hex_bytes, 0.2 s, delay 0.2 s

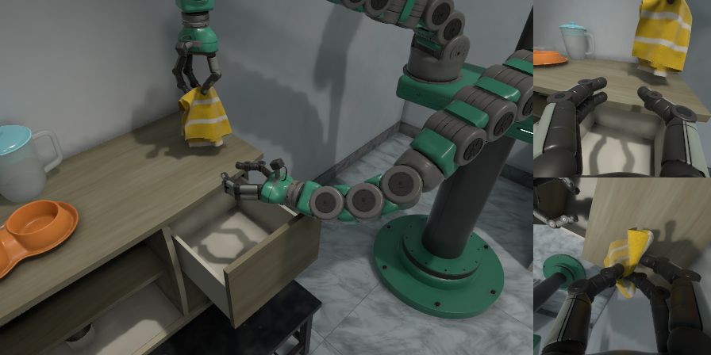R -164 420 847, -4 100 -7, -96 -2 28, 8, tips 0 -5 144, 12 32 146, -12 8 147. L -86 567 705, -88 0 48, 48 0 88, 42, tips 0 30 146, 12 -29 147, -12 -29 146. Camera 1407, -1 64 77, 100 2 0

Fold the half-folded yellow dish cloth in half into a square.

8008008007FC7FF838FFF8008008008008008008008008008338207EA8377FA7E3AA6800800800800800800800800800
